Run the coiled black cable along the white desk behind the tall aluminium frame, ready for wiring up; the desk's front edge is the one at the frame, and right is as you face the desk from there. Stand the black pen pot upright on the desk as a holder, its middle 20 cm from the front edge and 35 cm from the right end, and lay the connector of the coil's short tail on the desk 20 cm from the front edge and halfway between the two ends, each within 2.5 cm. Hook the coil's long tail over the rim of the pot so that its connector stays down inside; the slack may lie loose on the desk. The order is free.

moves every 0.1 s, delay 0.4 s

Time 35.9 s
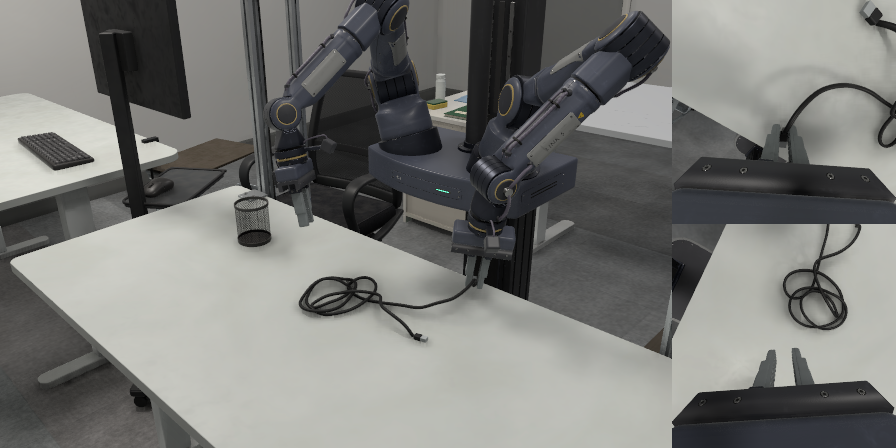C524 R482640566517596478468485406022e524536613 L561659533491599515402489516011e623547535

R522505473498518495500
R521505474498518495500
R522505474498519494500
R520504474498518495500
R520505473498518495500e517513493
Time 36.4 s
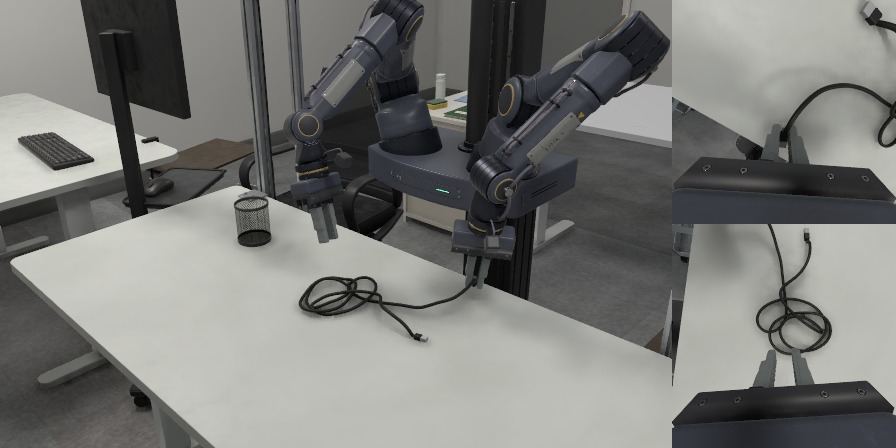C524 R492643554518594471441487420022e530540610 L561659533491599515402489516011e623547535

R522505473498519494500e518515493
R521505474498519494500e517514494
R521505474497518495500e517514494
R519505475498517495500
R518504478498516495500
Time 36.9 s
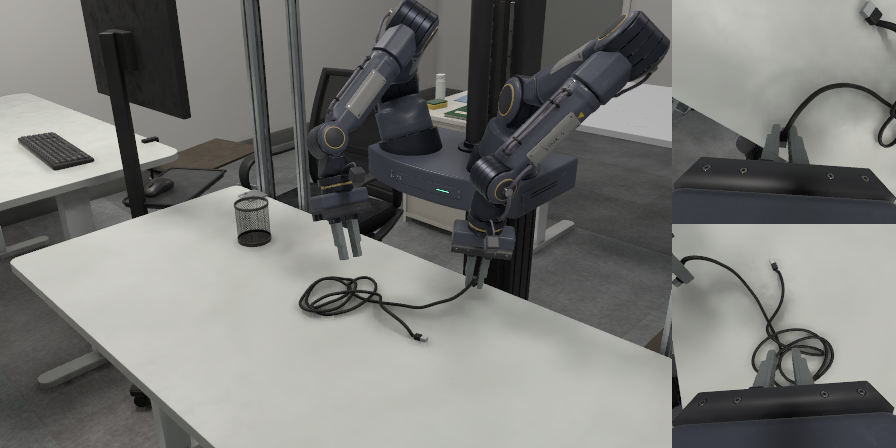C524 R504646538516591462415493448022e540547606 L561659533491599515402489516011e623547535

R512502484498512497500
R509501491499507498500
R503500496
hold
R500499501
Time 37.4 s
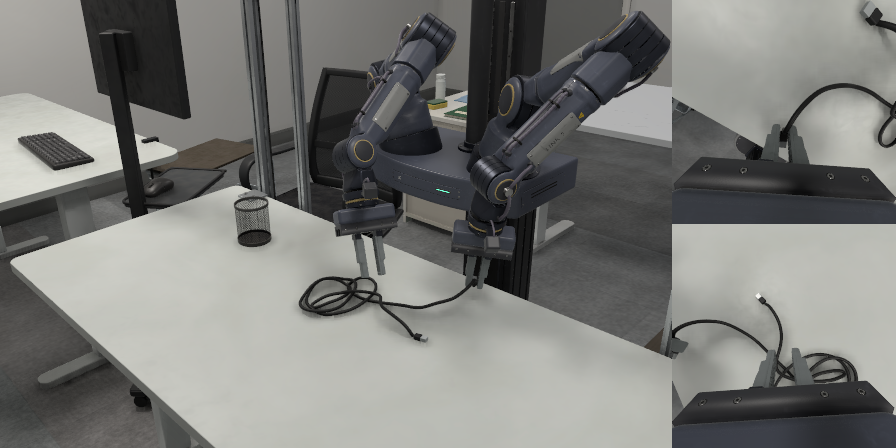C524 R514649525511589455403499475022e547553604 L561659533491599515402489516011e622547535

hold
hold
R500503500
R500508498499501500500
R501515494
R502520491500502500500
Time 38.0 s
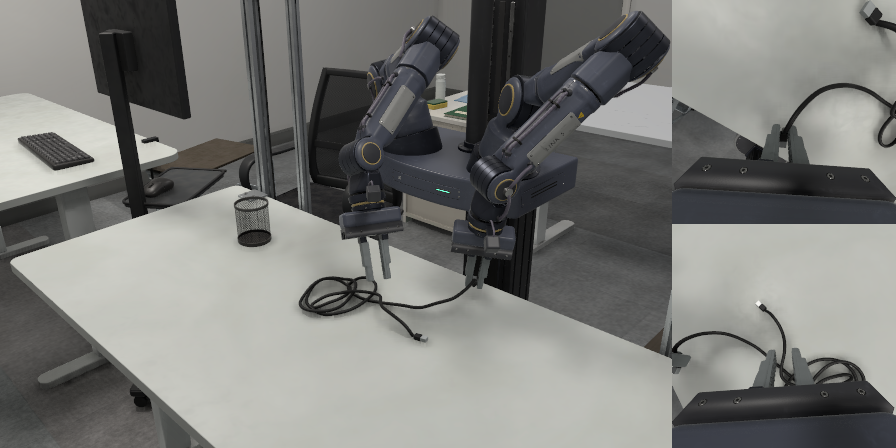C524 R515649524511588455403500477022e548554604 L561659533491599515402489516011e622547535

R502523490
R502523491499501500500e500525492
R501517493499501500500e500520494
R502511496e500512497
Re499506498
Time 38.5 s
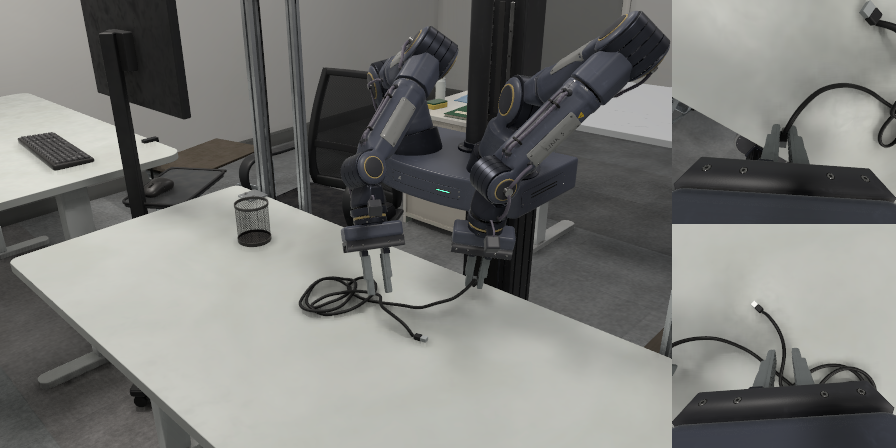C524 R516656521510588454402500479022e547559601 L561659533491599515402489516011e622547535

R500501500
hold
R500499501500500501478
R500499502
hold
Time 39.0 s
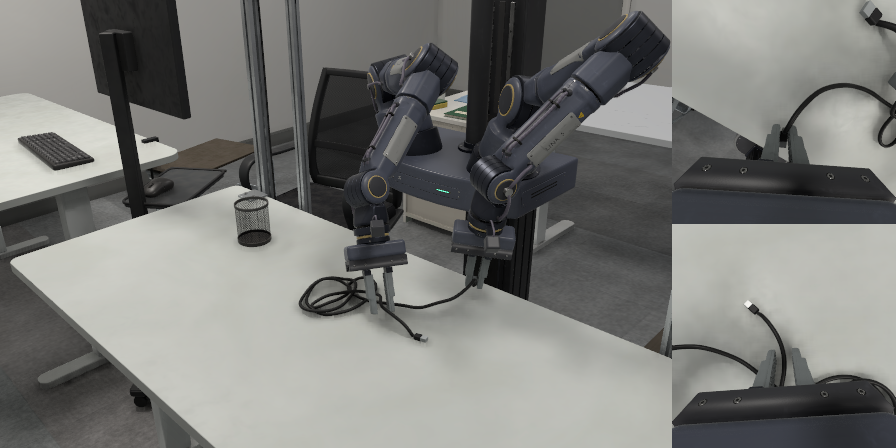C524 R516663518510588454402500480022e547567599 L561659533491599515402489516011e623547535

hold
hold
hold
hold
hold
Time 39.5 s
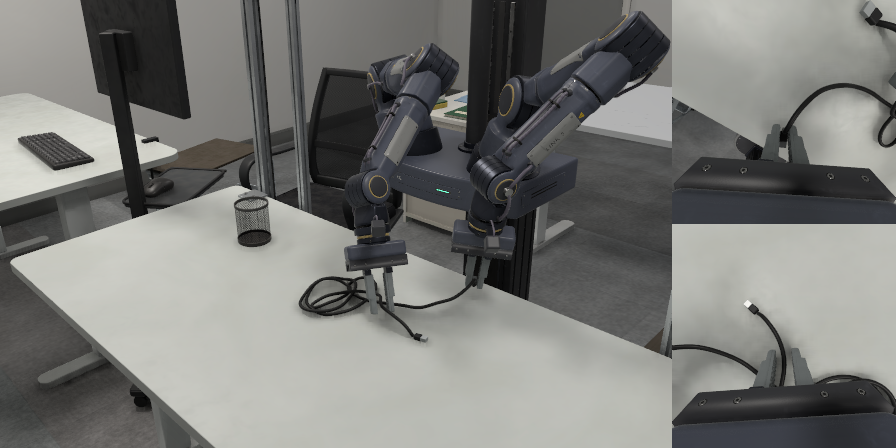C524 R516663518509588454402499480014e547567599 L561659533491599515402489516011e623547535

R499494503501499500500
R498488505504497501500
R496477509508495502500
R495469513511492504500
R492462517514491505500 L500499501
R491461519515490505500
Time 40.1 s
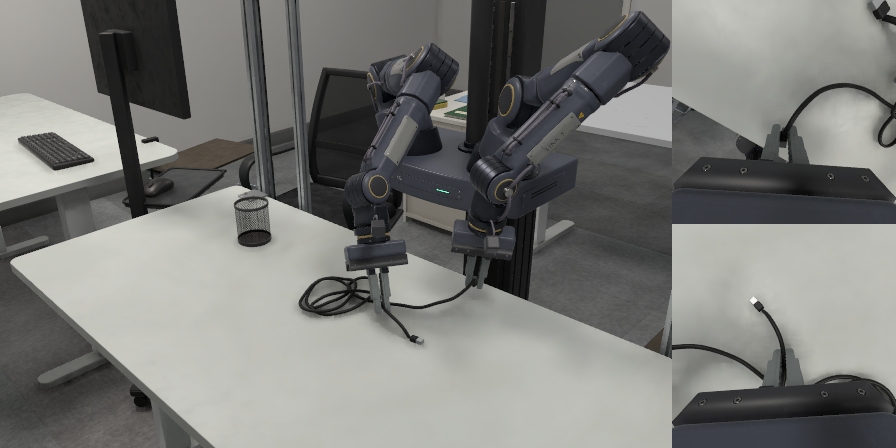C524 R516662518509589455402500479006e547566599 L561659533491599515402489516011e623547535

R488460521516490505500
R486464523515489505500
R484470523512486505500
R484475521508484504500e494492502
R484481520505482503500
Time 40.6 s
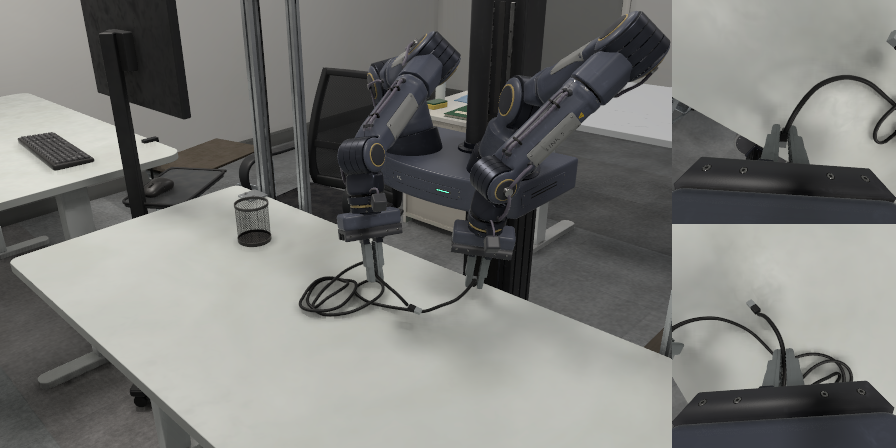C524 R512645525507597477407498464006e547560601 L561659533491599515402489516011e623547535

R484483520503481503500
R482485521502481504500
R481486521502481504500
R479486522503481504500
R479487523503481503500
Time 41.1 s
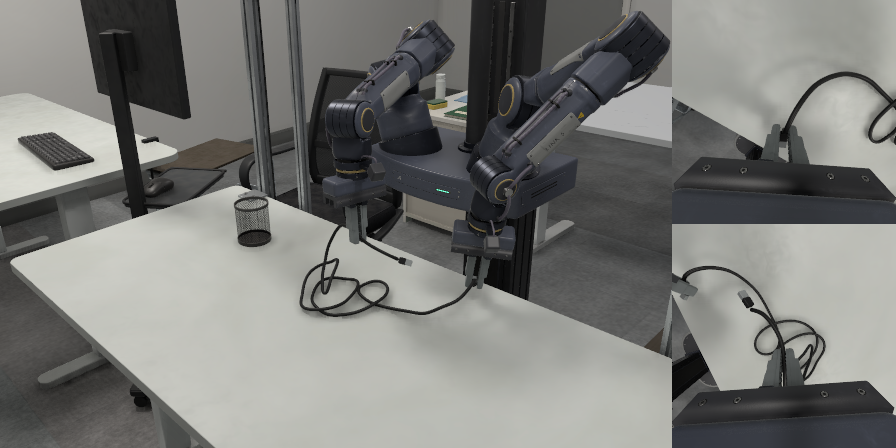C524 R504632536503600494420499440006e544553603 L561659533491599515402489516011e623547535

R478487523502481503500e496488506
R479488523502481503500
R479489523503481504500
R478489524503481504500
R478490524502481504500 L497499501499499499500
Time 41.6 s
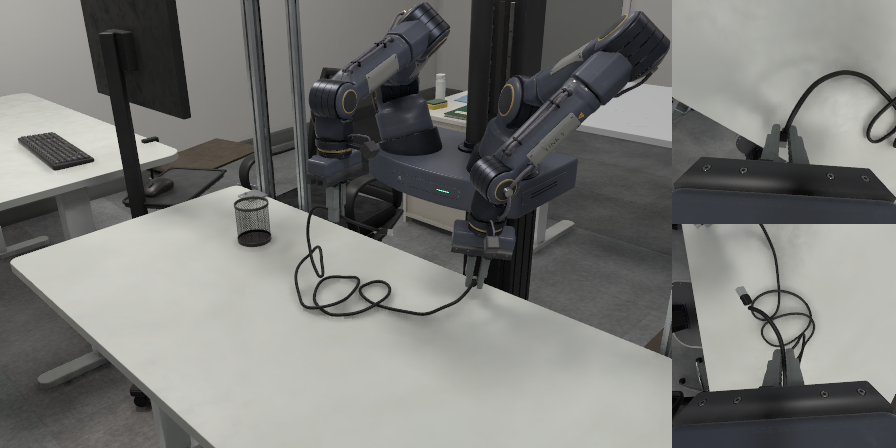C524 R495625545498600498443497418006e543547606 L561659533491599515402489516011e623547535

R478491524502481504500 L493499500499496499500
R478492524502481504500 L487499499499492498500
R477492525501481504500 L481499498500489497500
R475492527500482505500e494485512 L477499498500486496500
R473493529499482506500e493484514 L474498498499484495500
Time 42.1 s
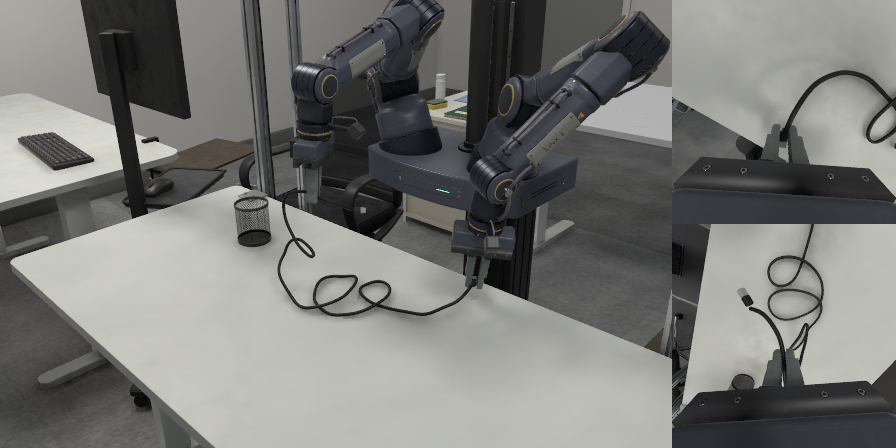C524 R483620557492600500474498403006e540539611 L561659533492599514402489516011e622547535

R472494530498481506500e489482517 L473498498499483495500
R471495530498482505500 L472498498499484495500
R472497530498482505500 L473498497499484495500
R472498531498481506500 L472499498499483495500
R471498532498481506500 L473499498499483495500
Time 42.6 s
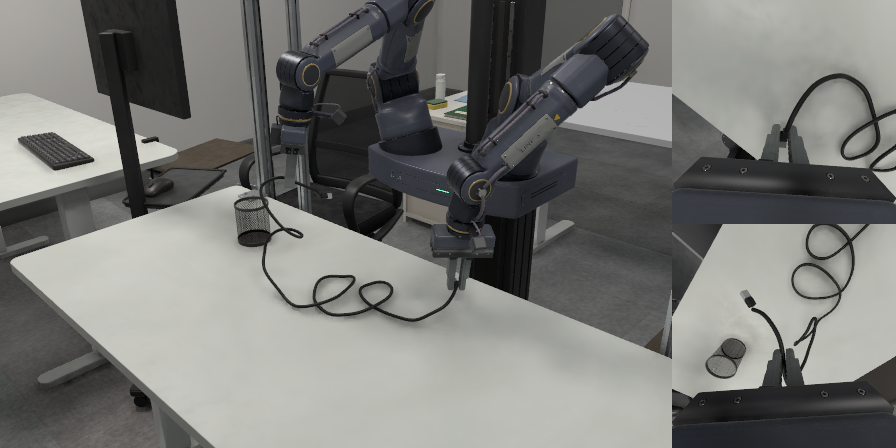C524 R469616571483599496512498401006e535529620 L549659532495599512400496491011e608548532

R472498531498482506500 L474498498499484495500
R473499530498482505500 L476498497499485496500
R472499531498482505500 L478499498499486497500
R474498529498483505500e472491528 L484499499499490498500
R477498526498484505500e476493526 L490499500499494498500
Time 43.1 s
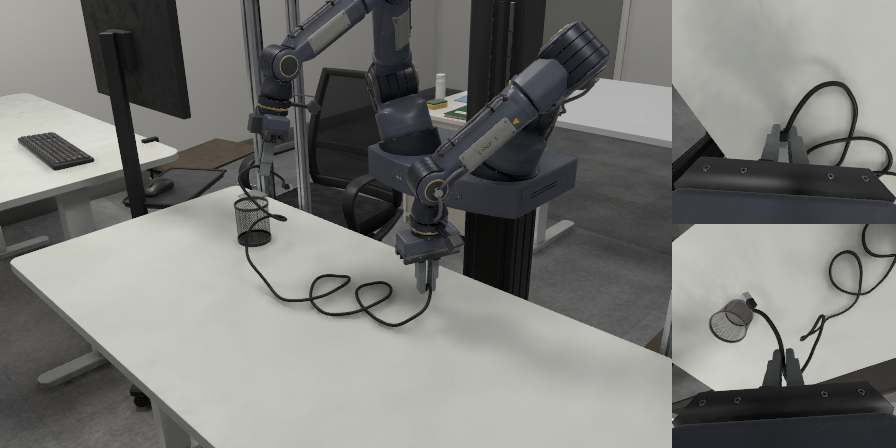C524 R455615585477597487541497409006e526520629 L536659530501599511406504465011e596550531

R484498519499488504500
R489499513499493503500 L499499501500499500500
R495499506499497501500
hold
hold
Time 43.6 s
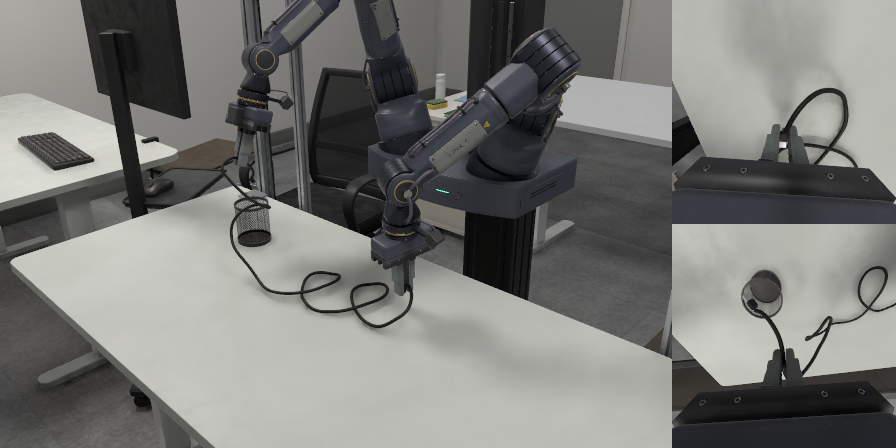C524 R440615600475593475569499428006e510514646 L526658528505599510416509446011e586552532

hold
R501499501
R501500500 L500500501
R502502497 L497504503
R504505492 L494509505501499500500
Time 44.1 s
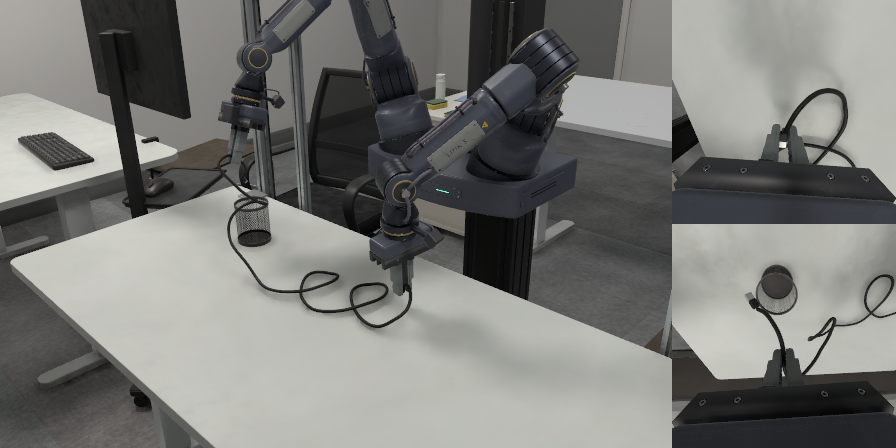C524 R438615602475593473572500431006e508514648 L526658528504599510417509445011e586552532

R507511483 L493514506501498500500
R509517477 L492517507500497500500
R508523483 L489514509
R506527495 L485507512e487510500
R505529505 L483502513
R504528510 L483500514
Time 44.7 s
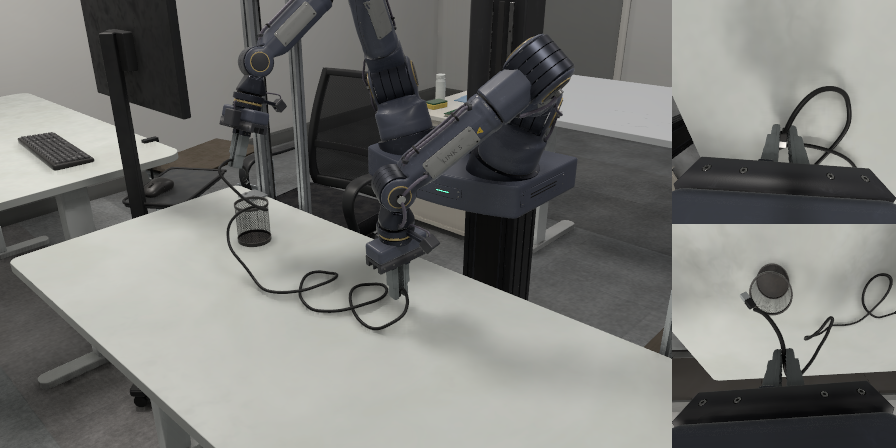C524 R440618597475593473572500431006e508516643 L524663530504599511418510444011e582556531

R503525513 L482499514
R503521514 L485499513
R503516512 L494500506
R502511509 L502500499
R502504505 L505500496
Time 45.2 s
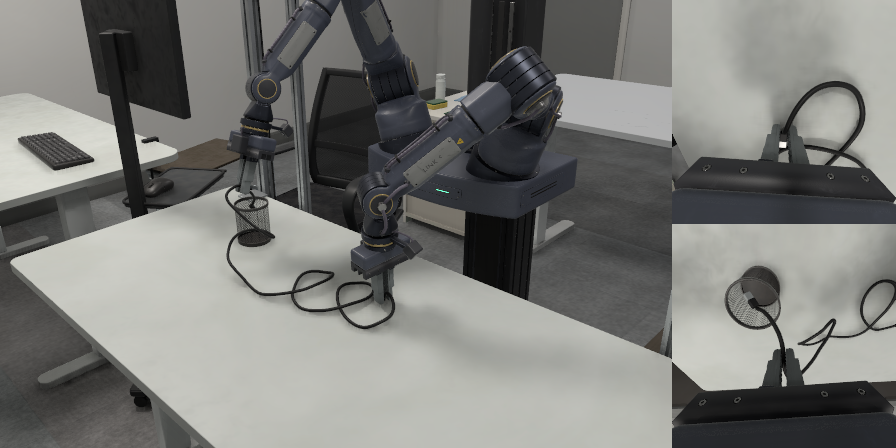C524 R442632595475593473572500431006e503520639 L517666535504599511418510443011e576559532

hold
R501499501
hold
R500500501500500500520 L501499501500499500514
L501499501500499500511
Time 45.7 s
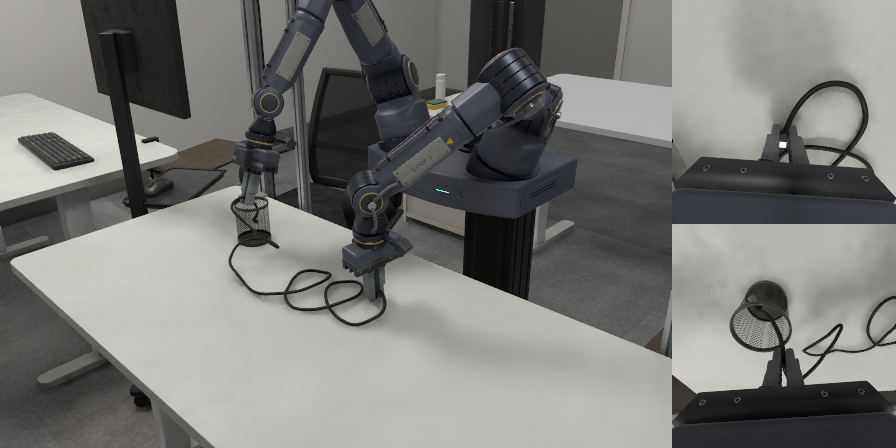C524 R443639600475593473572500431006e498522641 L514666537504599511419510443011e573560533

hold
hold
hold
hold
R501498501
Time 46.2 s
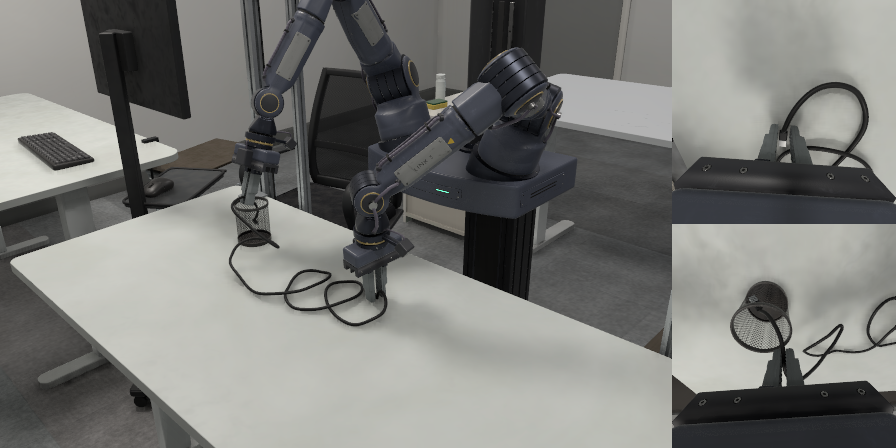C524 R443639601475593473572500431018e497522641 L514666537504599511419510442022e573560533

R501493501 L500495501
R502486501500500500524 L500489501
R503478502 L501480501
R504471502501500500500 L502474501500500500528
R505462498502500499500 L503469501
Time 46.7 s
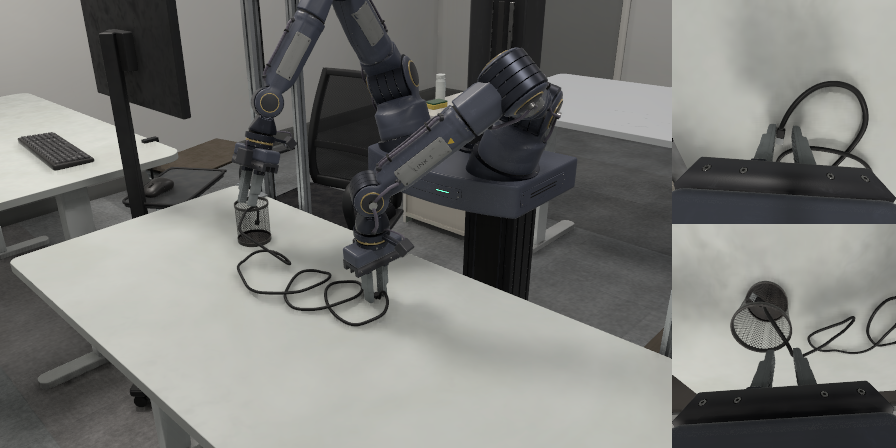C524 R443639601475593473572500431026e498522641 L514666537504599511419510442022e573560533

R506455494503500497500e531489500 L504466502
R506452493503501497500 L507460503
R505456494503501497500 L509457503
R504466495503500498500 L510457504
R503480497502500498500 L508464503
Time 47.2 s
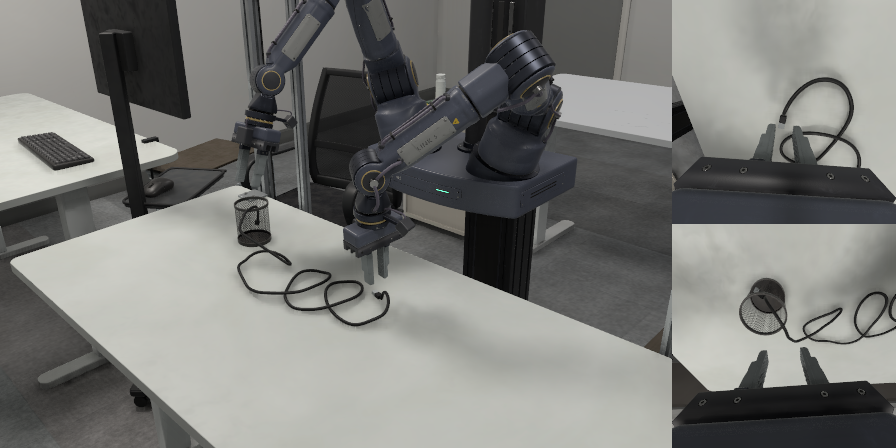C524 R445624600476594475572500431050e506516644 L514654537504599511419510442031e577553534

R501490499 L506474502
L504484502
L502493502
hold
R501500500
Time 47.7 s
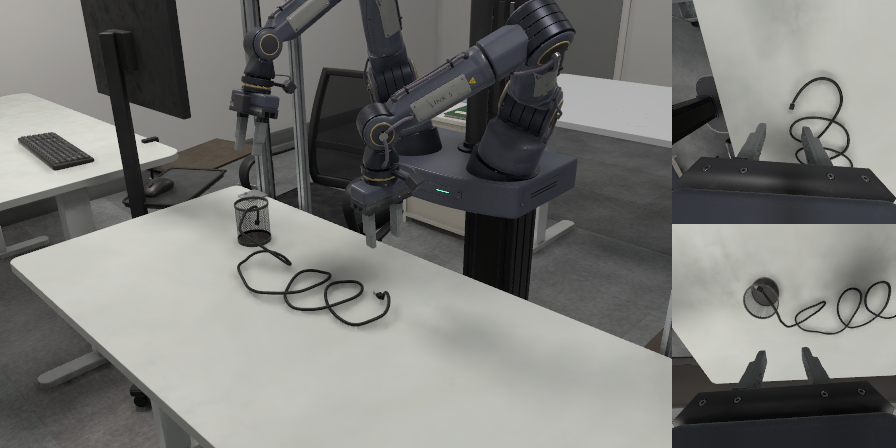C524 R447607597480596479572500430050e517512646 L518634539504599511419509442050e585540539

hold
hold
hold
hold
hold
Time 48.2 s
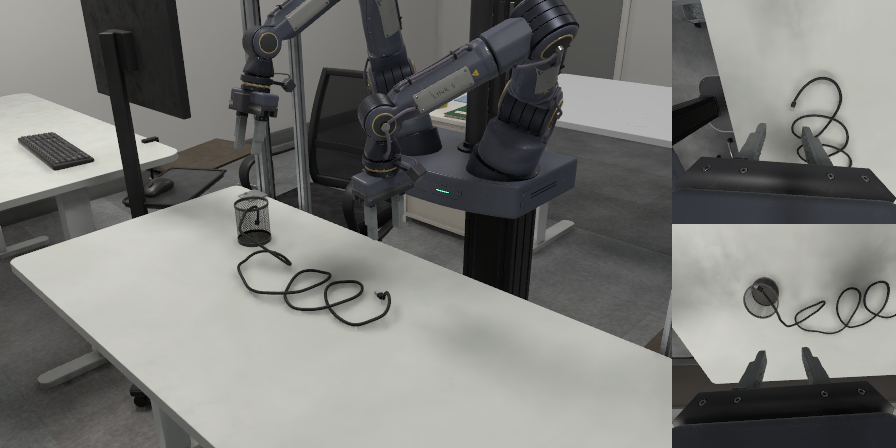C524 R447607597480596479572500430050e517512646 L519631539504599511419510442050e587538540

hold
hold
hold
hold
hold
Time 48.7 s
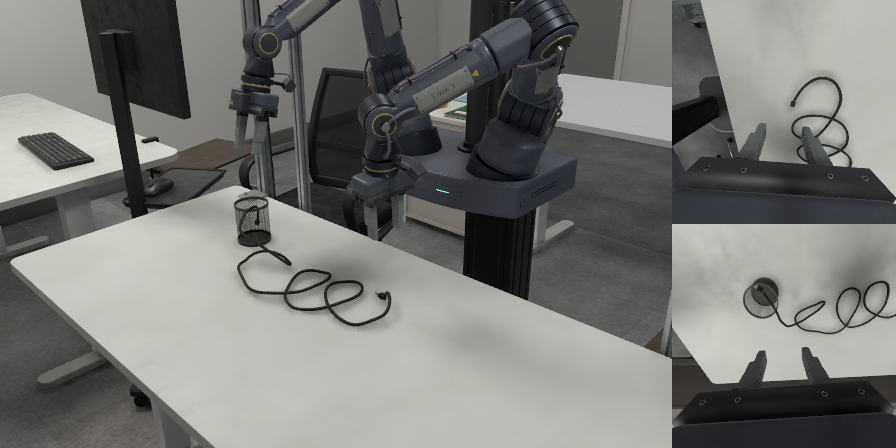C524 R447607597480596479572500430050e517512646 L519631539504599511419510442050e587538540

hold
hold
hold
hold
hold
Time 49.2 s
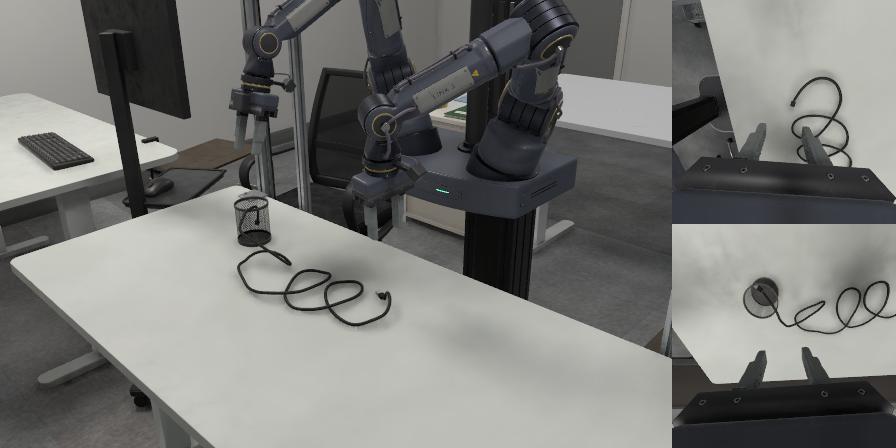C524 R447607597480596479572500430050e517512646 L519631539504599511419510442050e587538540

hold
hold
hold
hold
hold
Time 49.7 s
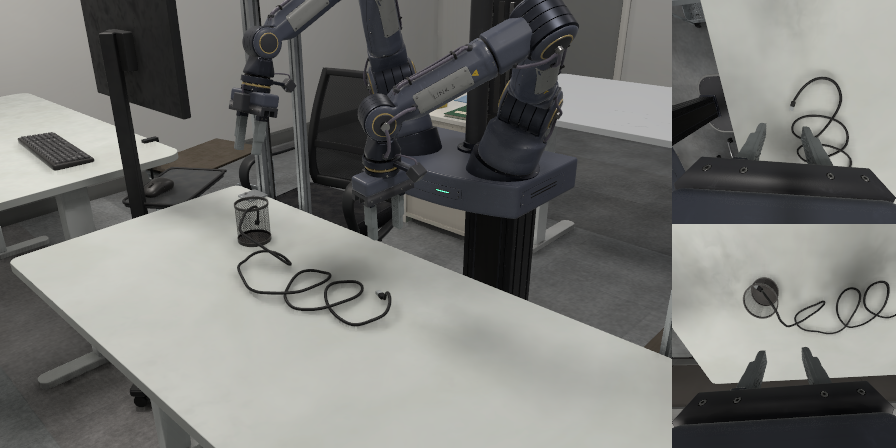C524 R447607597480596479572500430050e517512646 L519631539504599511419510442050e587538540

done
